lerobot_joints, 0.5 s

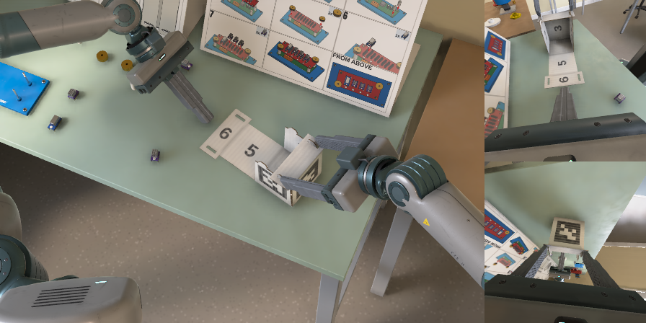R joints 90 36 -90 111 -74 41 -21, 559 52 109, 1 77 -64, -100 1 0, 91. L joints 91 68 -102 99 133 -60 105, 562 299 20, -1 -71 -71, -100 1 0, 0. Torso joints 563. Base. Camera 53 -283 1284, 33 32 -89, 62 -79 -5
{"right_j1.pos": 90.1, "right_j2.pos": 36.0, "right_j3.pos": -90.5, "right_j4.pos": 111.3, "right_j5.pos": -74.0, "right_j6.pos": 41.2, "right_j7.pos": -21.4, "right_grip.pos": 71, "left_j1.pos": 90.8, "left_j2.pos": 67.8, "left_j3.pos": -102.3, "left_j4.pos": 99.1, "left_j5.pos": 132.5, "left_j6.pos": -60.1, "left_j7.pos": 104.6, "left_grip.pos": 0, "t1.pos": 563.0, "forward.pos": 0.0, "left.pos": 0.0, "turn_left.pos": 0.0}

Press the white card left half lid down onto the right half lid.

{"right_j1.pos": 90.0, "right_j2.pos": 36.0, "right_j3.pos": -90.6, "right_j4.pos": 111.3, "right_j5.pos": -74.1, "right_j6.pos": 41.2, "right_j7.pos": -21.5, "right_grip.pos": 71, "left_j1.pos": 90.8, "left_j2.pos": 67.8, "left_j3.pos": -102.3, "left_j4.pos": 99.1, "left_j5.pos": 132.5, "left_j6.pos": -60.1, "left_j7.pos": 104.5, "left_grip.pos": 0, "t1.pos": 563.0, "forward.pos": 0.0, "left.pos": 0.1, "turn_left.pos": 0.0}
